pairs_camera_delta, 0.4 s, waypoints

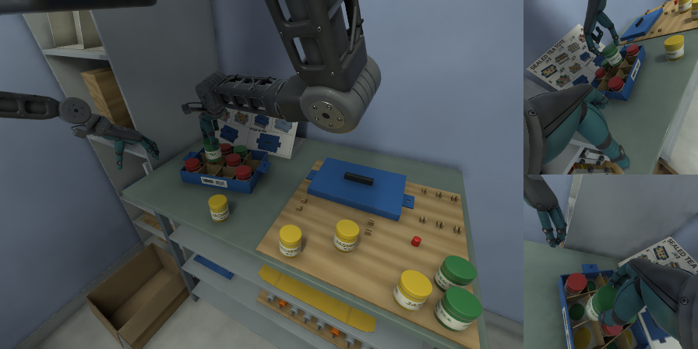R -171 -112 804, 5 81 59, -42 -51 75, 47, tips 16 14 124, 24 77 126, 6 77 125, -10 43 55. L -418 -46 807, 4 81 59, -86 33 -39, 96, tips 15 12 123, 21 -106 124, 4 -106 125, -13 -107 122. Base. Camera 532, -5 -81 -59

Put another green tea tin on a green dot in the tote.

R: position x=-52 y=-32 z=+50 rotation rx=-0.2 ry=-1.1 rz=-0.8 grip=-15 thumb thumb_x=+0 thumb_y=+15 thumb_z=-2 index index_x=-1 index_y=-8 index_z=-1 middle middle_x=+0 middle_y=-6 middle_z=-1 ring ring_x=+0 ring_y=+0 ring_z=+0 | L: position x=+0 y=+0 z=+0 rotation rx=+0.0 ry=+0.0 rz=-0.1 | base forward=+0 left=+0 turn_left=+0.0
